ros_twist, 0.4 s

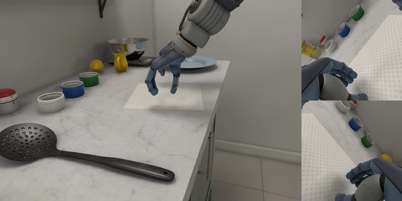R 700 -283 959, -1 -1 -100, 98 21 -1, 33, tips 13 17 105, 18 62 106, 3 62 105, -10 62 102. L 660 -109 960, 0 0 -100, -98 -21 0, 33, tips 12 -17 105, 18 -62 105, 3 -62 105, -10 -63 102. Camera 469 441 1167, 36 -85 -38, -93 -37 -4

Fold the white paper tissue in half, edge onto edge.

right_twist: {linear: {x: -0.001, y: 0.000, z: 0.000}, angular: {x: 0.00, y: 0.00, z: 0.00}}
right_gripper: {position: 0.032}
right_thumb: {thumb_x: 0.000, thumb_y: 0.000, thumb_z: 0.000}
right_index: {index_x: 0.000, index_y: 0.000, index_z: 0.000}
right_middle: {middle_x: 0.000, middle_y: 0.000, middle_z: 0.000}
right_ring: {ring_x: 0.000, ring_y: 0.000, ring_z: 0.000}
left_twist: {linear: {x: 0.000, y: -0.003, z: -0.003}, angular: {x: 0.00, y: 0.01, z: 0.03}}
left_gripper: {position: 0.033}
left_thumb: {thumb_x: 0.000, thumb_y: 0.000, thumb_z: 0.000}
left_index: {index_x: 0.000, index_y: 0.000, index_z: 0.000}
left_middle: {middle_x: 0.000, middle_y: 0.000, middle_z: 0.000}
left_ring: {ring_x: 0.000, ring_y: 0.000, ring_z: 0.000}
